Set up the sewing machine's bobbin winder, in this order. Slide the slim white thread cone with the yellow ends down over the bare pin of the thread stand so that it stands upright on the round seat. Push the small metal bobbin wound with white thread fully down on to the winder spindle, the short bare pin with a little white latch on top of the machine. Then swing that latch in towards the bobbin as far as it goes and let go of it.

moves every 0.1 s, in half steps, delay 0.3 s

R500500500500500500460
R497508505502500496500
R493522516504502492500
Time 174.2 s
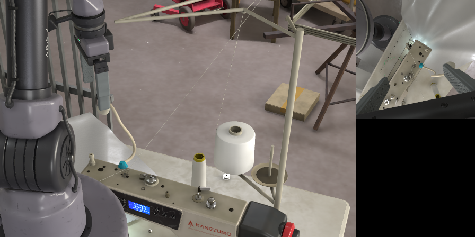C535 R456677525500600500461500592110e447563460

R495532541506506485500
R503536573509512477500
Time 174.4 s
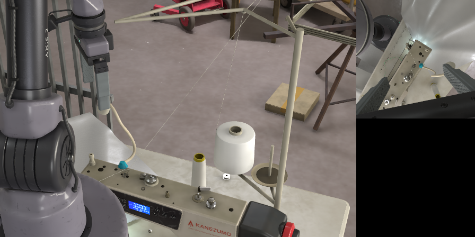C535 R456677525501600500461500592110e447563460

R514530595512518474500
R528516605512520474500
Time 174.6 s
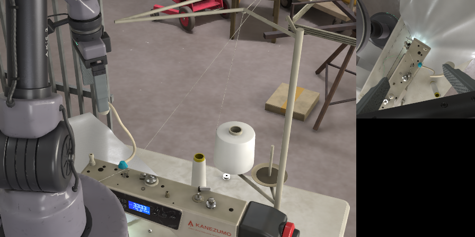C535 R455680527505600501462501593098e447564462

R539504606509522474500
R546500605509522474500
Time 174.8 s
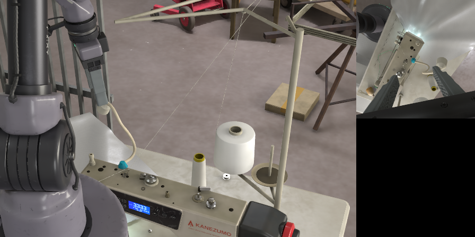C535 R456684536514599503468502595070e445567469

R549500605508522475500
R553500604507520474500
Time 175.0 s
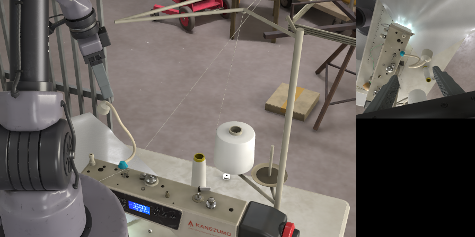C535 R460685547523597504475501597070e444571478

R554500596505518472500
R552502587505518472500
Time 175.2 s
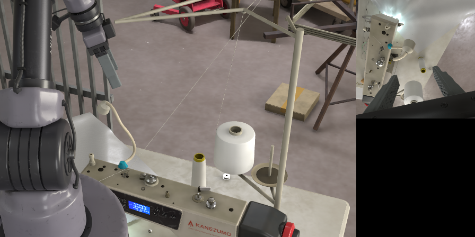C535 R465685559532595504484501599070e443577486

R541502568505514478500
R526502544504508483500
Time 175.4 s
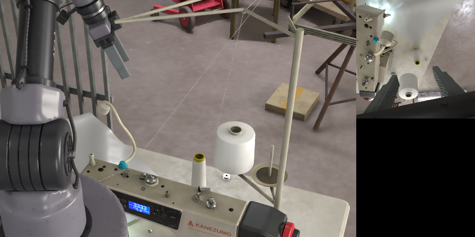C535 R471685569541591502492502600070e443586495

R514500523
R505500509503500495500
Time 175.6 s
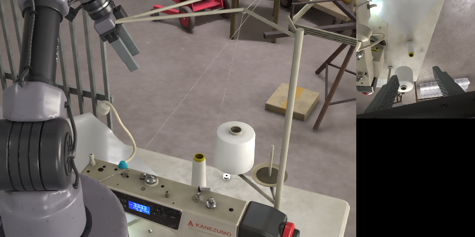C535 R476686578549587499499502600070e443595503

R501500502
hold
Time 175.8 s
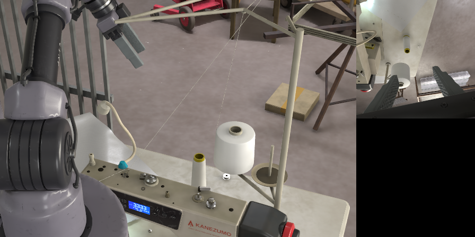C535 R478686582553585498501501600070e443602507

hold
R500502500
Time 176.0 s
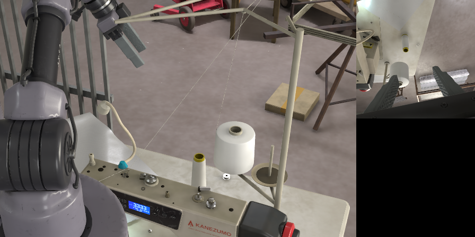C535 R478686582554584499501500600070e443603508

R500510500e501512502
R500520500e501524502
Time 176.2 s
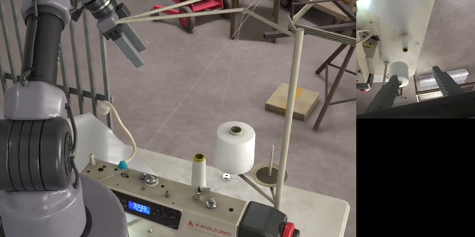C535 R478686582554584500501500600070e443603507

R500530500e500534500
R500538500e501540502
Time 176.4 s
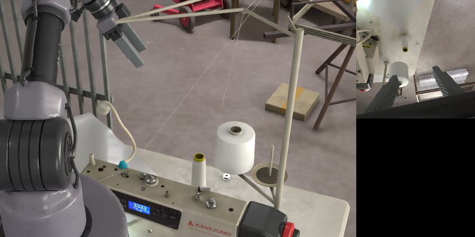C535 R478686582554584500501500600070e442603507

R500546500e500546503
R500554500e500550503
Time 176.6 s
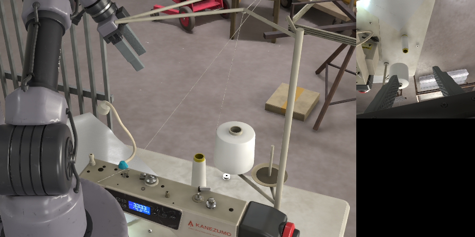C535 R478689582554584500501500600070e442605507

R500556500e500550503
R500550500e500548503
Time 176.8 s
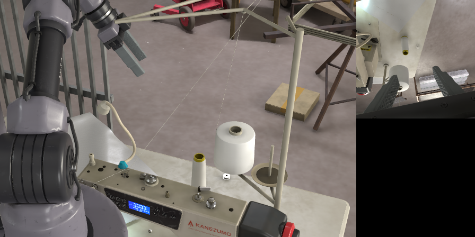C535 R478694582554584500501500600070e442610507

R500546500e501546502
R500544500e501546502
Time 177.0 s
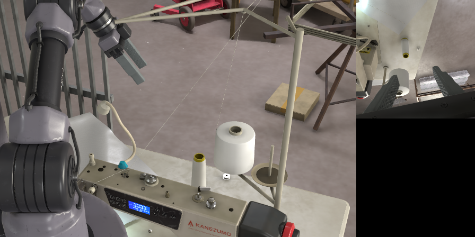C535 R478700582554584499501500600070e442615508

R500544500e500546500
R500544500e500546500
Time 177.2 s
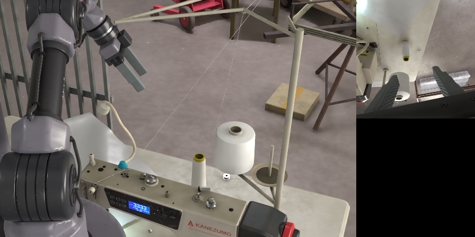C535 R478705582554584499501500600070e442620508

R500544500e500546500
R500546500e501546502
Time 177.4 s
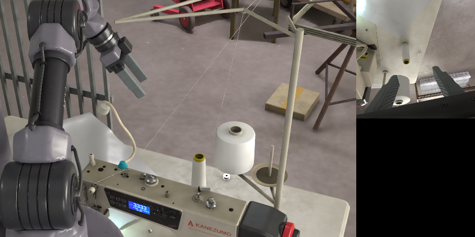C535 R478710582554584499501500600070e442625508

R500546500e501546502
R500544500e500546500
